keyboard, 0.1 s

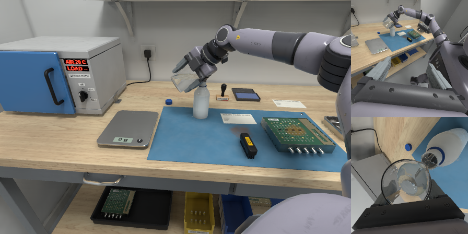R 26 226 646, -61 71 36, 51 69 -50, 73. L -263 33 61, 69 45 56, 64 -4 -77, 94. Camera 384, 0 51 86, 100 0 0

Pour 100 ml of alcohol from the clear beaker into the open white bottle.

R> r1 j1 x10
